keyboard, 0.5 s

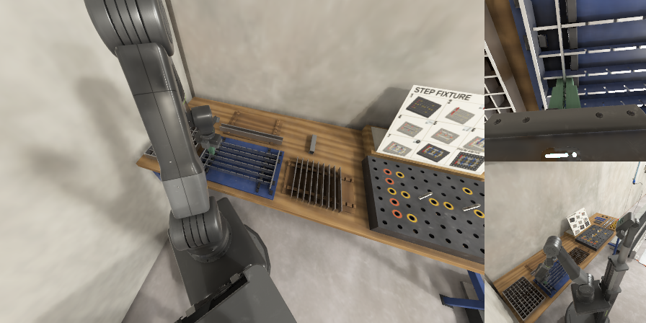R -153 636 514, 0 100 0, 95 0 -32, 2. Base. Head -32 54. Camera 659, 0 81 58, 100 0 0

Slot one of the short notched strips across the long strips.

> z13
